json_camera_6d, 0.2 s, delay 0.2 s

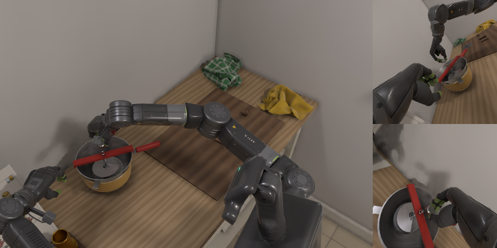R -295 62 1236, 1 62 78, -87 -37 31, 10, tips 16 33 124, 23 60 125, 6 57 125, -10 43 56, -22 42 50. L -392 191 1081, 11 29 95, -22 94 -26, 22, tips 15 -28 124, 21 -65 126, 4 -65 125, -12 -66 122, -28 -68 109. Base. Camera 1125, 0 -70 -72
{"right": {"position": [-0.295, 0.062, 1.236], "rotation": [-0.487, 0.687, -0.539, -0.873, -0.374, 0.311], "gripper": 0.010, "thumb": [0.016, 0.033, 0.124], "index": [0.023, 0.060, 0.125], "middle": [0.006, 0.057, 0.125], "ring": [-0.010, 0.043, 0.056], "little": [-0.022, 0.042, 0.050]}, "left": {"position": [-0.392, 0.191, 1.081], "rotation": [0.969, 0.177, -0.169, -0.218, 0.940, -0.262], "gripper": 0.022, "thumb": [0.015, -0.028, 0.124], "index": [0.021, -0.065, 0.126], "middle": [0.004, -0.065, 0.125], "ring": [-0.012, -0.066, 0.122], "little": [-0.028, -0.068, 0.109]}, "base": [0.000, 0.000, 0.000]}

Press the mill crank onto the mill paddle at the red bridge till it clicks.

{"right": {"position": [-0.294, 0.064, 1.236], "rotation": [-0.487, 0.688, -0.538, -0.873, -0.376, 0.311], "gripper": 0.000, "thumb": [0.018, 0.055, 0.116], "index": [0.022, 0.049, 0.121], "middle": [0.006, 0.046, 0.120], "ring": [-0.010, 0.043, 0.056], "little": [-0.022, 0.042, 0.050]}, "left": {"position": [-0.392, 0.191, 1.080], "rotation": [0.970, 0.177, -0.170, -0.217, 0.941, -0.261], "gripper": 0.022, "thumb": [0.015, -0.028, 0.124], "index": [0.021, -0.066, 0.125], "middle": [0.004, -0.065, 0.125], "ring": [-0.012, -0.066, 0.122], "little": [-0.028, -0.068, 0.109]}, "base": [0.000, 0.000, 0.000]}
